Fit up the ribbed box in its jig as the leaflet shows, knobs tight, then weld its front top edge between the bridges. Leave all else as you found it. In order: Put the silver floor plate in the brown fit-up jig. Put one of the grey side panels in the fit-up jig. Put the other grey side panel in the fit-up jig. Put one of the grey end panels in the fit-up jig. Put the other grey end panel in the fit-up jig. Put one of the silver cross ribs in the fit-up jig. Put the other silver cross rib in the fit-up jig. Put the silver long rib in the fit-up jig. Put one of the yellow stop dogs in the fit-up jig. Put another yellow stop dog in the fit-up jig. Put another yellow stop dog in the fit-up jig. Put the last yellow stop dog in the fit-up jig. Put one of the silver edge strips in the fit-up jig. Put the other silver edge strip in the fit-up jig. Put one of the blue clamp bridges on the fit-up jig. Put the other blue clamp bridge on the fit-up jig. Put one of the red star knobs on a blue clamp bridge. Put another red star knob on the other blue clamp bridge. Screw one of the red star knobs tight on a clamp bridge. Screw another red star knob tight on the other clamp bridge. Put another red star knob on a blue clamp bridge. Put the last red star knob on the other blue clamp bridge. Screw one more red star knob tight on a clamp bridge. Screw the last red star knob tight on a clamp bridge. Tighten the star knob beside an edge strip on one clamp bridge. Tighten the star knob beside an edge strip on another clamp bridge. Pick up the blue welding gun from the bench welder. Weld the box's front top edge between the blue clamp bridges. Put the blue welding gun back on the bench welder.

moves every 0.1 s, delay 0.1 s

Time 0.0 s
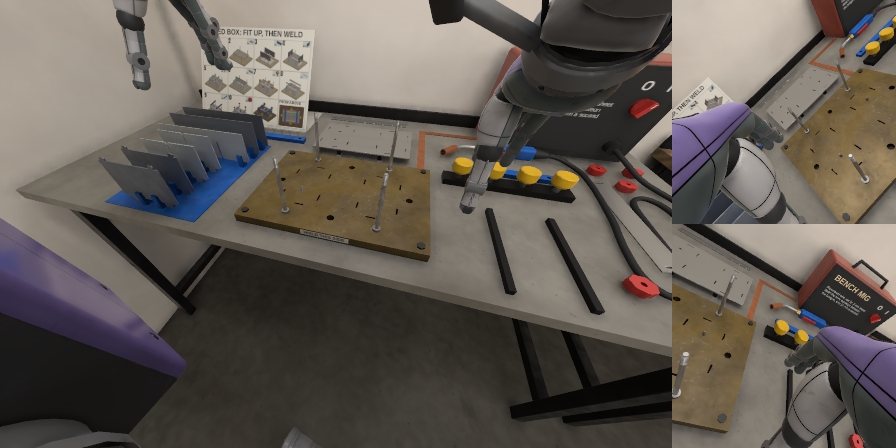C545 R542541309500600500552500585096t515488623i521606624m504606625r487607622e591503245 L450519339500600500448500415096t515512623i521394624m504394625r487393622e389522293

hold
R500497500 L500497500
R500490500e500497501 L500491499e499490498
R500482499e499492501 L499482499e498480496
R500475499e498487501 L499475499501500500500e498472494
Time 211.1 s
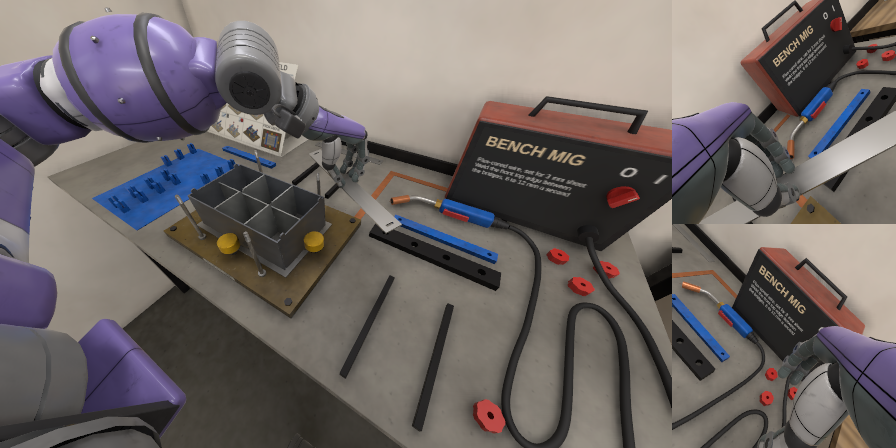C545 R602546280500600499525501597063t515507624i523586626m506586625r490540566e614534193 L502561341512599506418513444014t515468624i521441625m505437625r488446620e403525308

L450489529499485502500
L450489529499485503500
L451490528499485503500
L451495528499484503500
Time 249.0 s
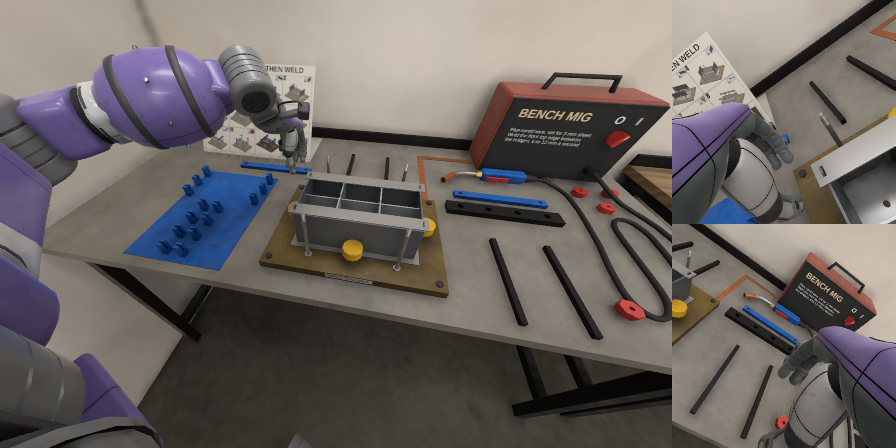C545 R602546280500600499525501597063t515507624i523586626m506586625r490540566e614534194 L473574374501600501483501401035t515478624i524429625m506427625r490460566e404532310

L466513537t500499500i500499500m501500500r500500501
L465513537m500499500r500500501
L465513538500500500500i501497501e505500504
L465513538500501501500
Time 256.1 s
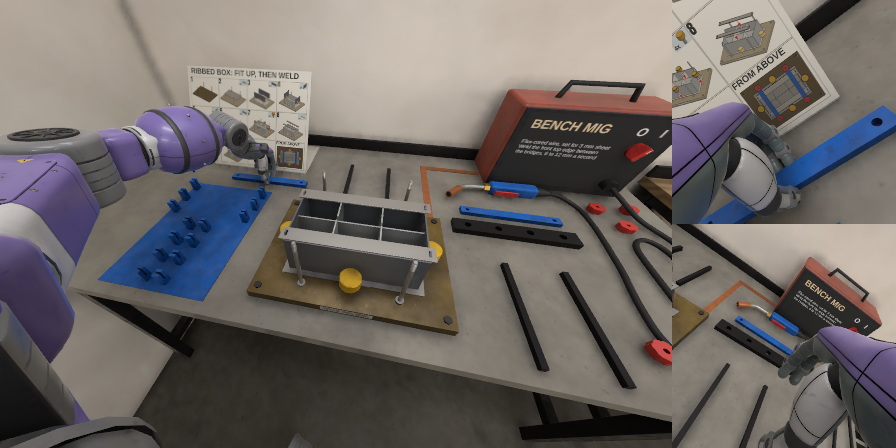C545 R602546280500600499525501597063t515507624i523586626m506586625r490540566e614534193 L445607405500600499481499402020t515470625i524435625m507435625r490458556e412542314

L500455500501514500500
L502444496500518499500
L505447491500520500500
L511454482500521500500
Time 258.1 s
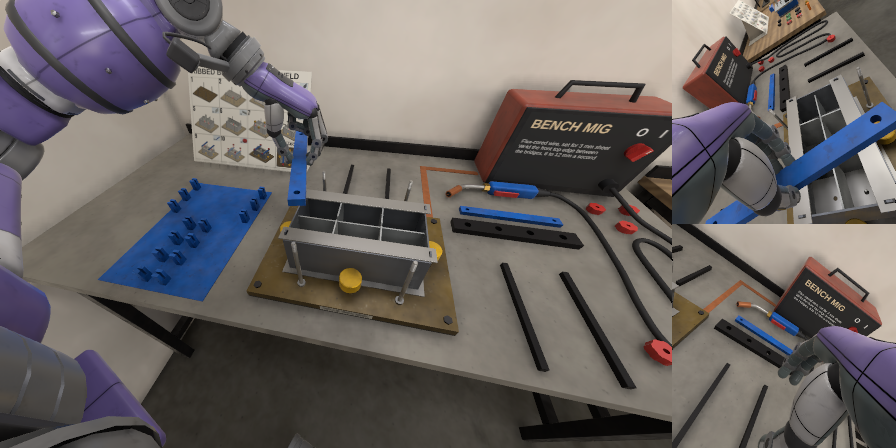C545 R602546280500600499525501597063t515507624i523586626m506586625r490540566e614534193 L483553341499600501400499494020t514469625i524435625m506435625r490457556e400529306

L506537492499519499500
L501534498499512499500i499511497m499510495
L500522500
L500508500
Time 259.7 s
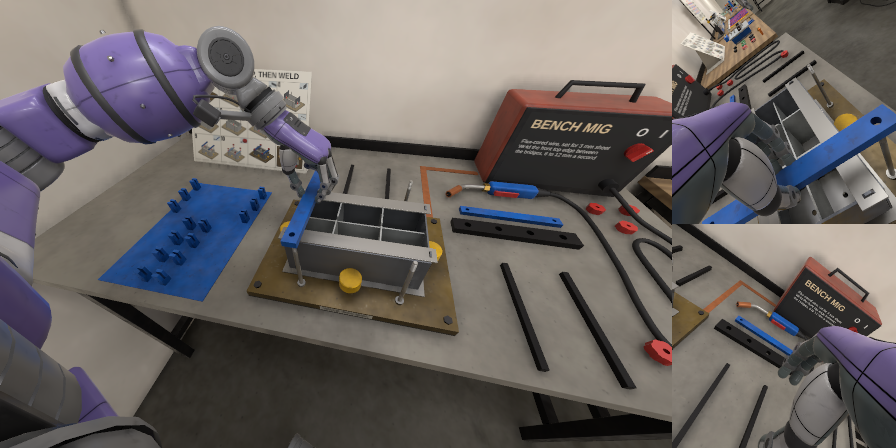C545 R602546280500600499525501597063t515507624i523586626m506586625r490540566e614534193 L487568336500600500402500519020t515470625i524435626m505435625r490457556e401533307

L500502499
L500502500
L500503500
L500503500
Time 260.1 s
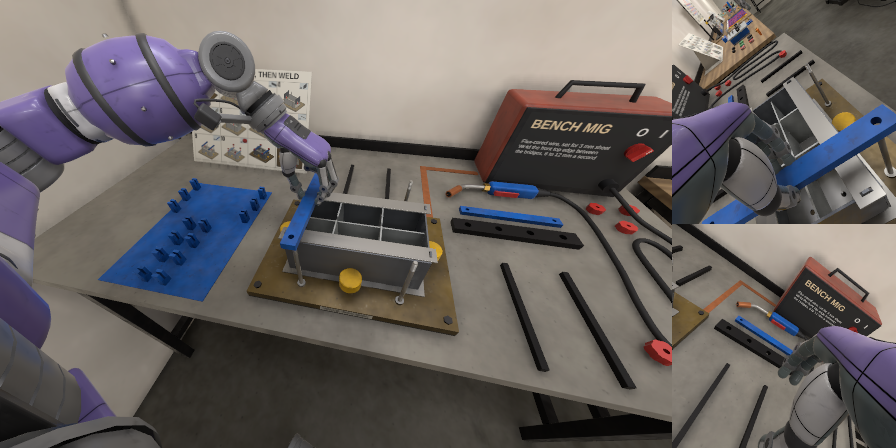C545 R602546280500600499525501597063t515507624i523586626m506586625r490540566e614534193 L486569336500600500402500520020t515470625i524435626m505435625r490457556e401533307

L500503499
L500503499
L500503500
L500503500
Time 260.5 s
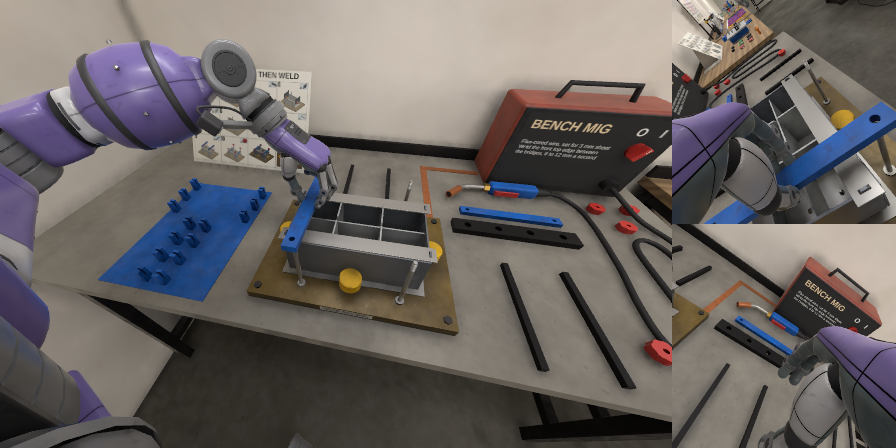C545 R602546280500600499525501597063t515507624i523586626m506586625r490540566e614534193 L486571336500600500402500520020t515470625i524435626m505435625r490457556e401533307

L500502500
L500501499
hold
hold
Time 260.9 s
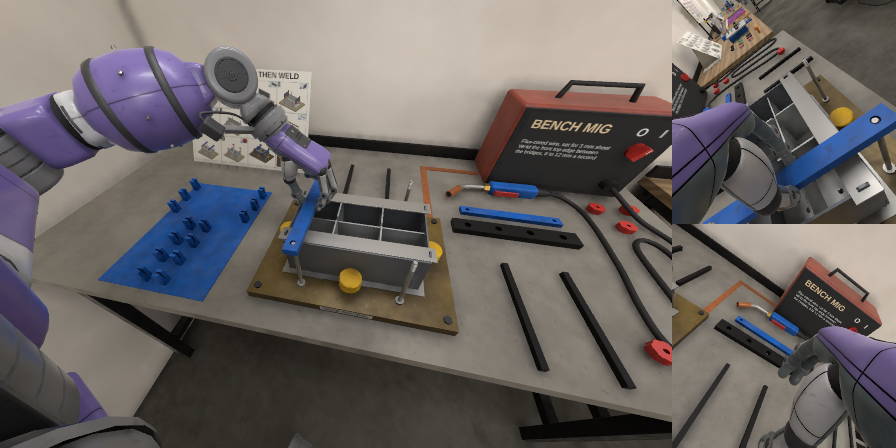C545 R602546280500600499525501597063t515507624i523586626m506586625r490540566e614534193 L486573336500600500402500520020t515470625i524435626m505435625r490457556e401534307

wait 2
L500499500
L500501500
L500503500
L500503500
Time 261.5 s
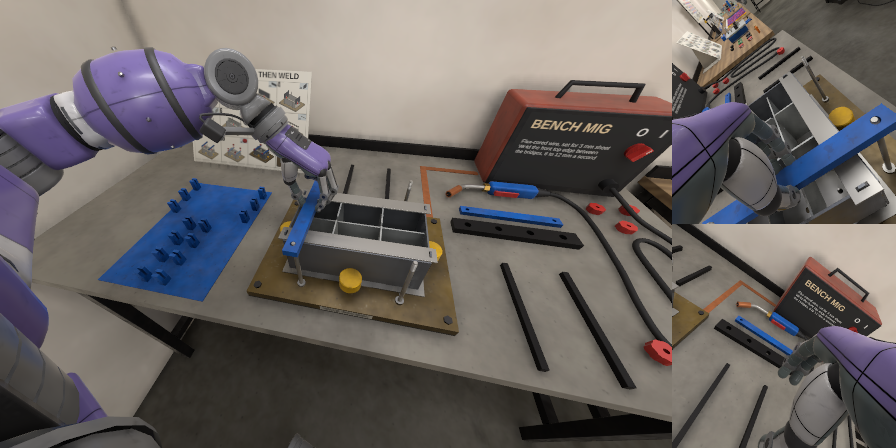C545 R602546280500600499525501597063t515507624i523586626m506586625r490540566e614534193 L486574336500600500402500520020t515470625i524435626m505435625r490457556e401534307

L500503499
L500504499
L500505499
L500504500
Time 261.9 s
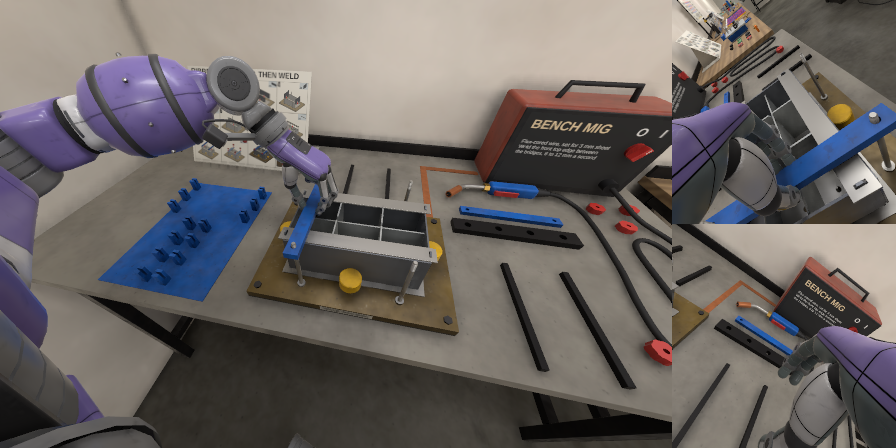C545 R602546280500600499525501597063t515507624i523586626m506586625r490540566e614534193 L486576336500600500402500520020t515470625i524435626m505435625r490457556e401534306

L500503499
L500498499
hold
hold
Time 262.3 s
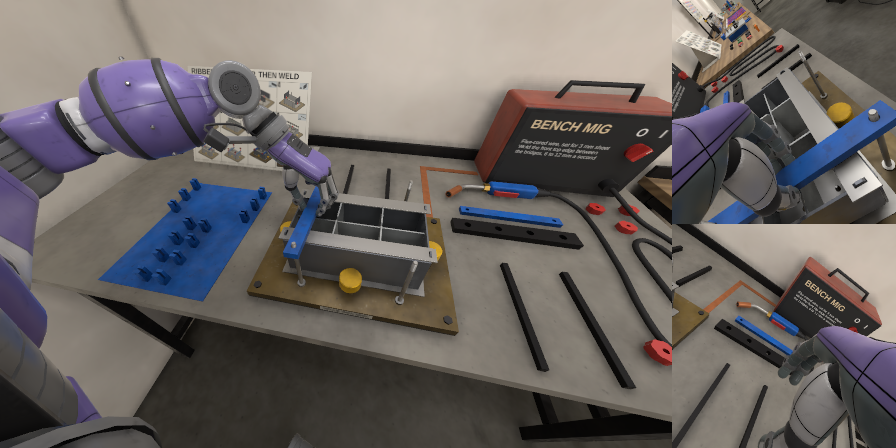C545 R602546280500600499525501597063t515507624i523586626m506586625r490540566e614534193 L486576336500600500402500520019t514470625i524435625m505435625r490457556e401535306

hold
Lt501479493m501510496
hold
hold
L500499499
hold
hold
hold
L500500499
hold
L500499499
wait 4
L501498499
hold
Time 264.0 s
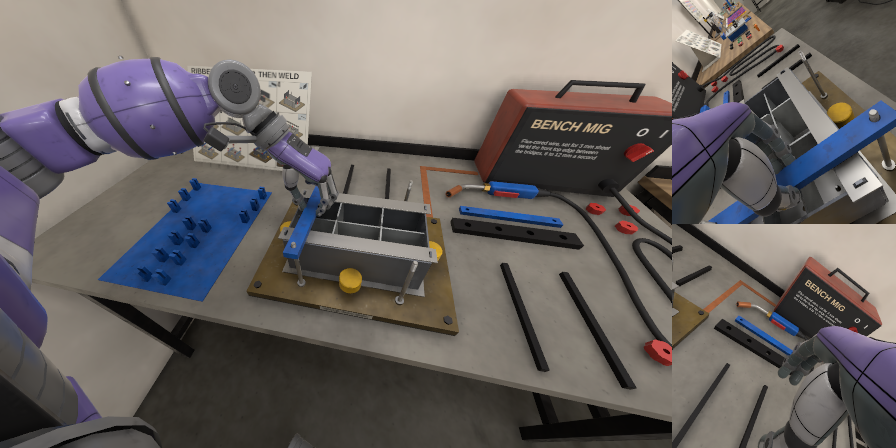C545 R602546280500600499525501597063t515507624i523586626m506586625r490540566e614534193 L486576336500600500402500520020t514470625i524435625m507435625r490457556e401535306

L502498499
hold
hold
L501498499500501500500t502479493
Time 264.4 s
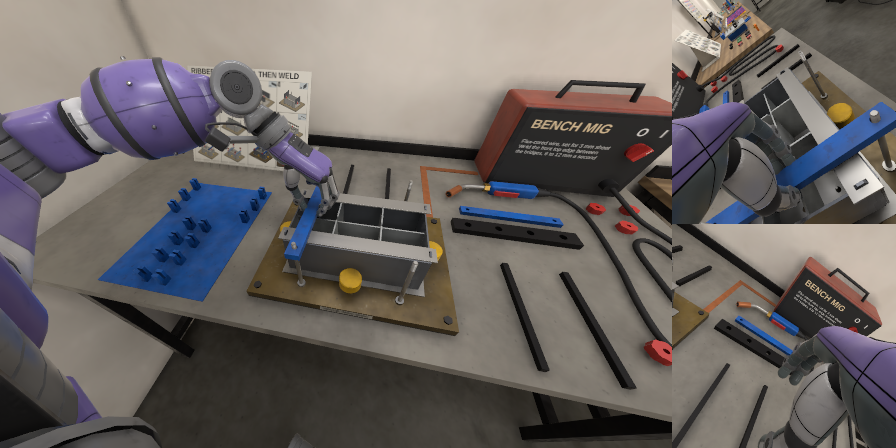C545 R602546280500600499525501597063t515507624i523586626m506586625r490540566e614534193 L487577336500600500402500520020t514470625i524435625m507435625r490457556e401535307

hold
L500499499
hold
L499499499
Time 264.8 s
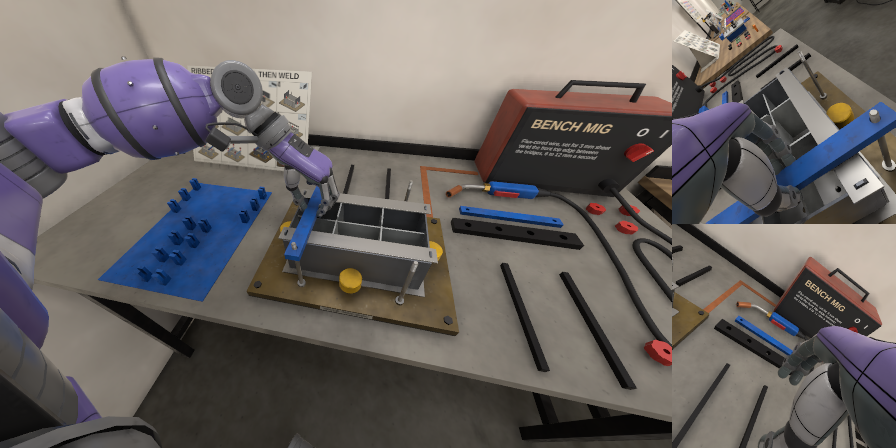C545 R602546280500600499525501597063t515507624i523586626m506586625r490540566e614534193 L487577336500600500402500520020t515470625i524435625m507435625r490457556e401535307

hold
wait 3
L500499500
hold
L500500499
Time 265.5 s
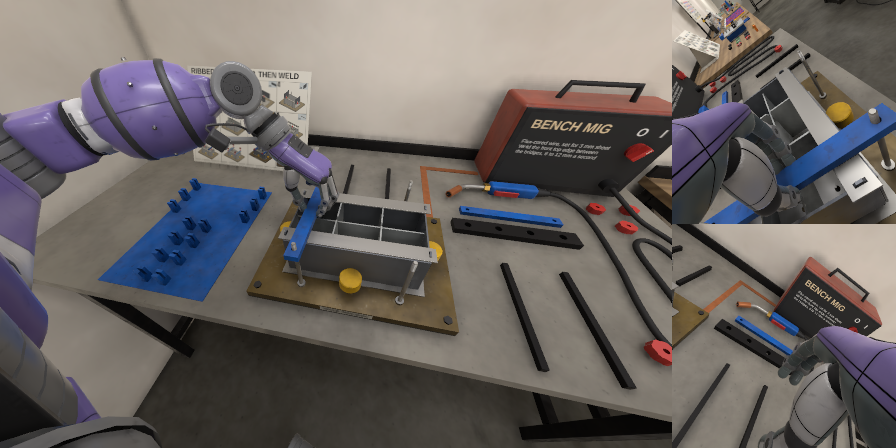C545 R602546280500600499525501597063t515507624i523586626m506586625r490540566e614534193 L487577336500600500402500520020t515470625i524435625m507435625r490457556e401535307

hold
L500500500
L500500500
hold
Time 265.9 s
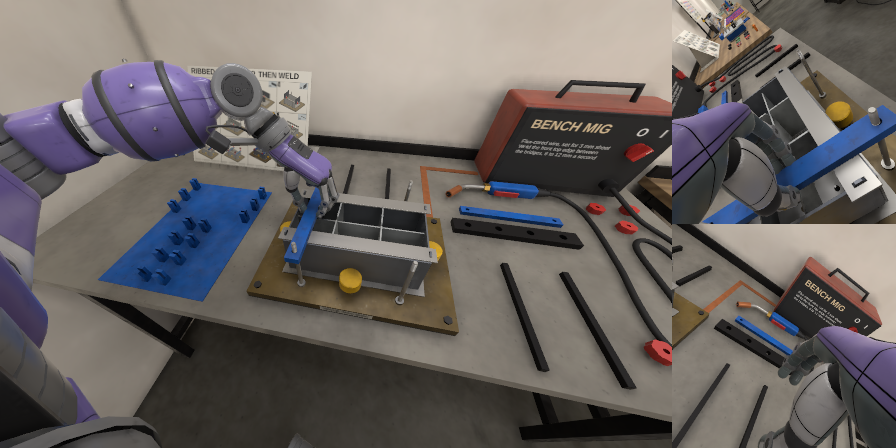C545 R602546280500600499525501597063t515507624i523586626m506586625r490540566e614534193 L487578336500600500402500520020t515470625i524435625m507435625r490457556e401535307

hold
hold
R510509503500502500500t500505500i500497500m500495500 L500501500t501487496i499507498m499506498
R521519507500503500500t500511500i500491500m500490500 L500500500t500498500i500501500m500501500
R532530511500505500500t500512500i500489500m500488500 Lt500501500i500499500m500499500
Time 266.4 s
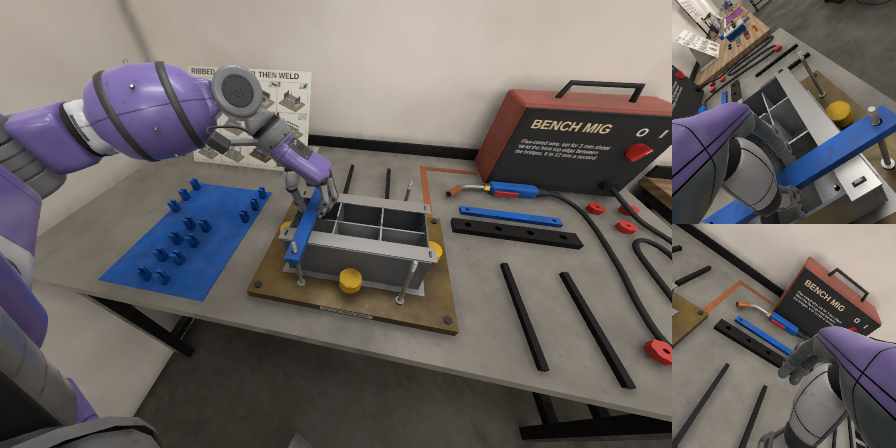C545 R604548281500600499526501597062t515508624i523585626m506585625r490540566e614535193 L487578336500600500402500520020t515470625i524435625m507435625r490457556e401535307

R538535514500506500500t500506500i500493500m500493500 L500499500t500501500i500498500m500498500
R542539515500507500500t501506499i500497499m500497499 L499493500t500501500i500498500m500498500
R542539516501507499500t500499500i500497500m500498500 L500486499t500502500i500497500m500497500
R541539515501507499500t500503500i500497500m500497500 L500479499500497500500t500508500i500494500m500493500r500501503
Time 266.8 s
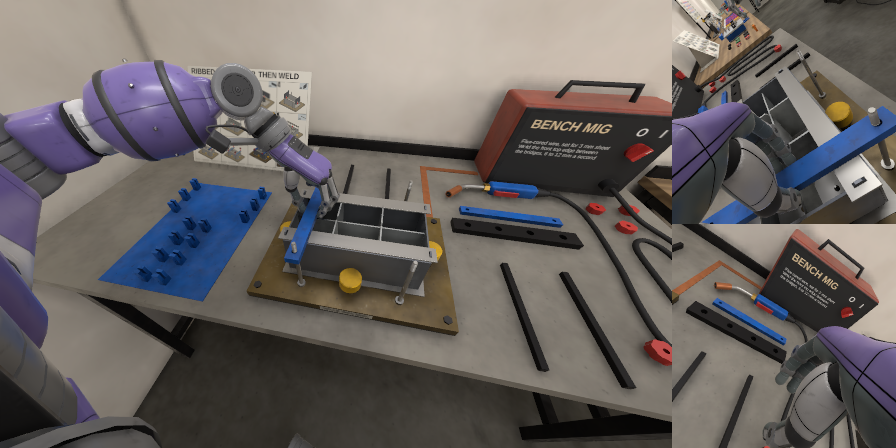C545 R618561286499600499533501594041t515519624i523575625m506575625r490540566e614539193 L487577336500600500402500521024t515472625i525433626m507433625r490457556e401535307

R542539515500507499500t500505500i500497500m500497500 L500475499500494500500t500510499i499492499m500491500r500502506
R542538515500507499500t501517497i499492499m500492498r500500497 L500475500500489500500m500494500r500503507
R542539516501507499500t500501500i500499500m500499500r500500501 L500478500500485500500i499496500r500501505
R541539515501507499500r500500501e497512520 L500479500500482500500r500501504
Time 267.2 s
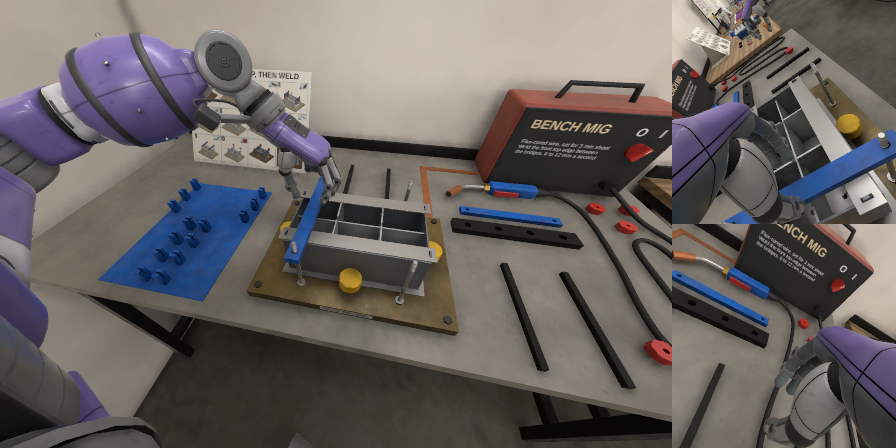C545 R636577292500600499542501591030t515526624i523571625m506570625r490540565e613545199 L487567336500600500401500512041t515481624i524426625m507425625r490459561e400533306

R541538515501507499500m500504501e496511524 L500478500500481500500
R535532513501506499500e496509524 L501479501500481500500r500500502
R528526511501505499500 L502481503500481500500
R516514506 L505483505500482500500
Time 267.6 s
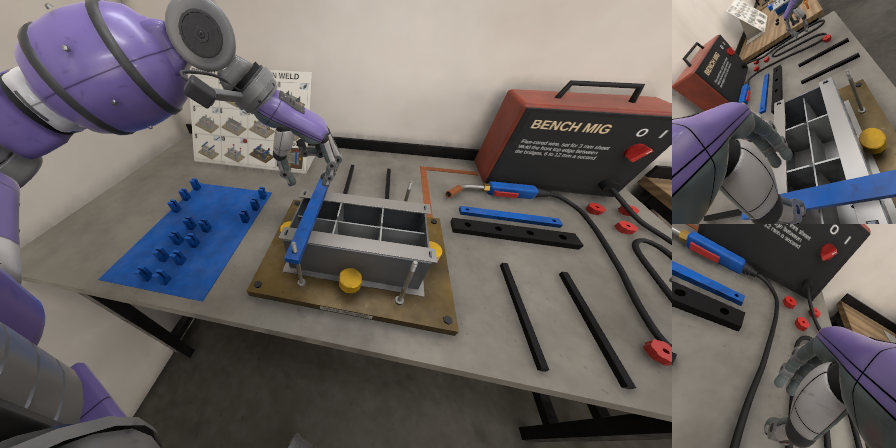C545 R652592298499600499550501586033t515523624i523571625m506572625r490540566e612550208 L487559336500600500401500486043t515482624i523424625m507424625r490460565e399531305

L508485507500482500500
L511487510500481500500
R500499500500501500500 L513489512500481500500
R500500501 L514489513500481500500
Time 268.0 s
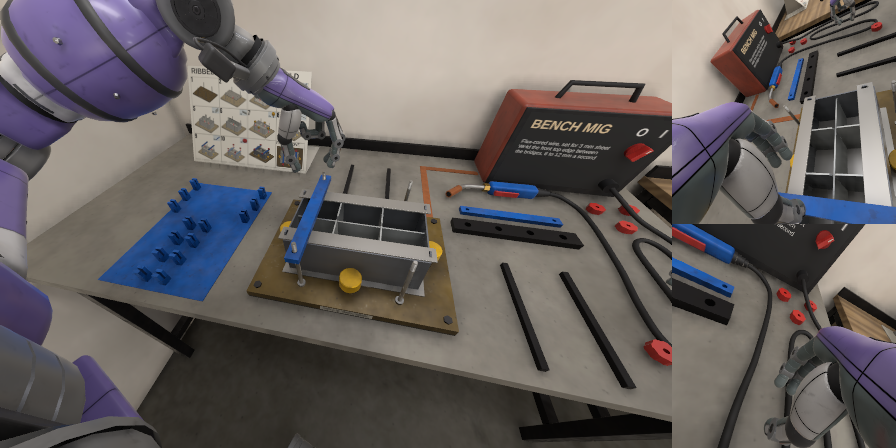C545 R656596299500600500552500585034t515522624i523571625m506572625r490540566e611551211 L490552339500600500408500460043t515483624i523424625m507424625r490460566e402530307

R500500501 L513490512500482500500
L511491510501485500500e515494511
L508493507501488500500e512493508
L505495504500493500500
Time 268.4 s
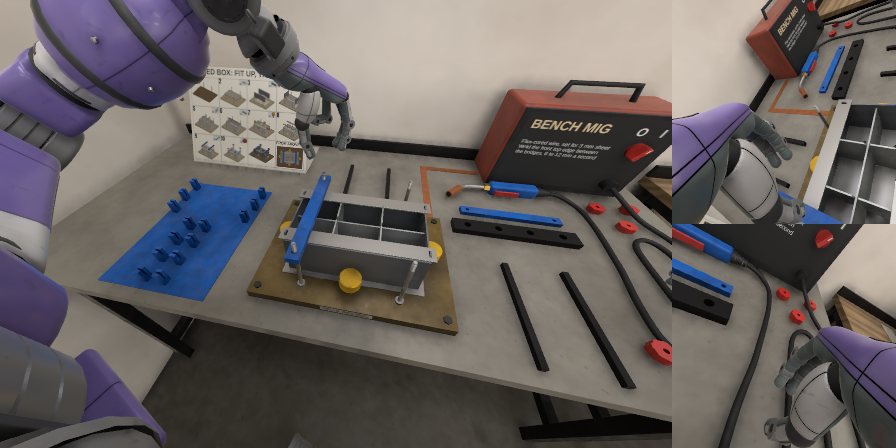C545 R656596299500600500553500585034t515522624i523571625m506572625r490540566e611551212 L495548344500600500421500439043t515483624i523424625m507424625r490460566e408529313

L502499502
L500501501500500500500
L500501500
B500500501
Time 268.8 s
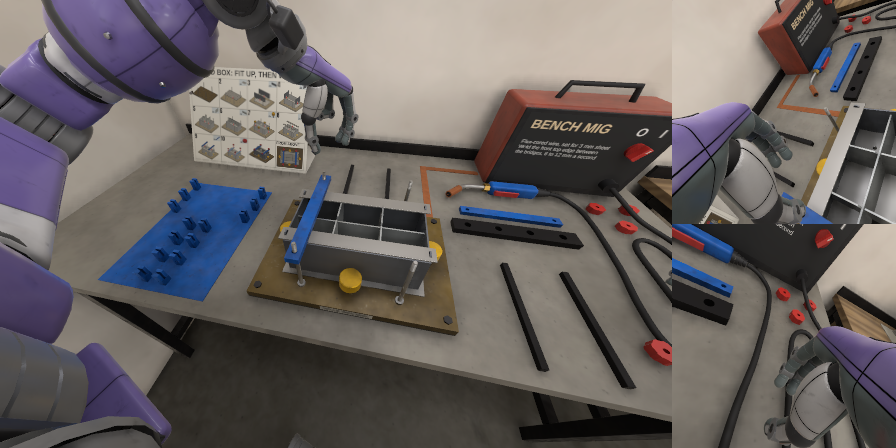C545 R656596299500600500553500585034t515522624i523571625m506572625r490540566e611551211 L496547345500600500425500434043t515483624i523424625m507424625r490460566e410528314

B502500509
B506501525
B510502542
B512503556
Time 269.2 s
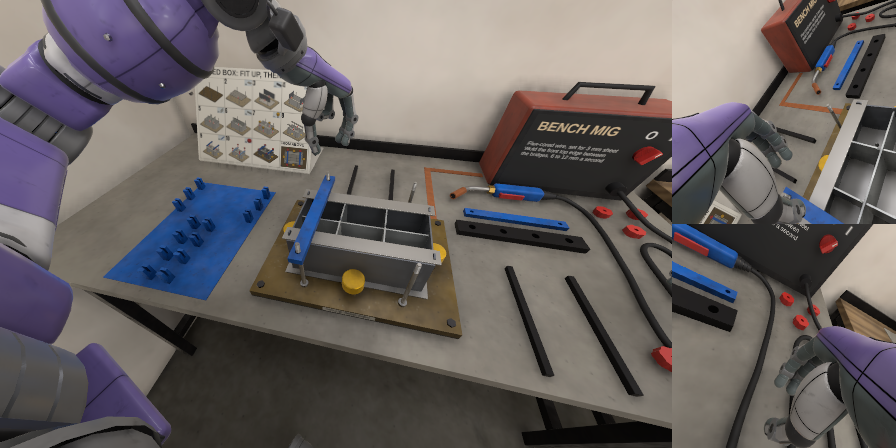C545 R656596299500600500553500585034t515522624i523571625m506572625r490540566e611551212 L496547345500600500425500434043t515483624i523424625m507424625r490460566e410528314

B514504566
B515504570
B515504566
B513503557
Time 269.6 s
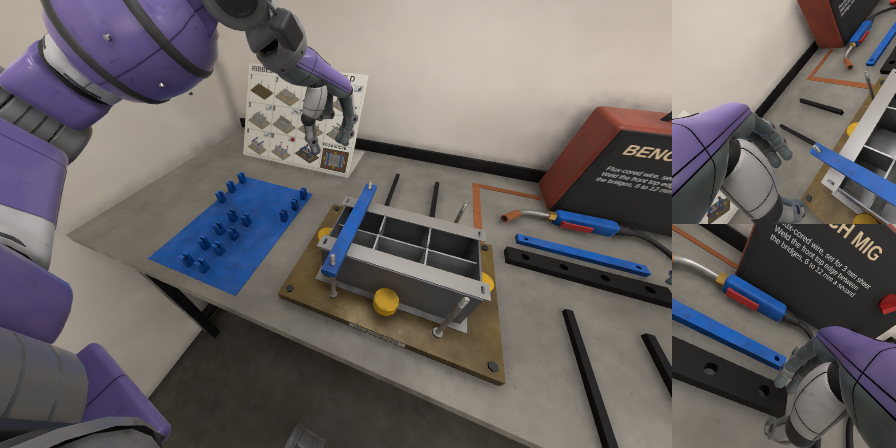C545 R656596299500600500553500585034t515522624i523571625m506572625r490540566e611551212 L496547345500600500425500434043t515483624i523424625m507424625r490460566e410528314

B510502546
B506501528
B502501512
L500499499
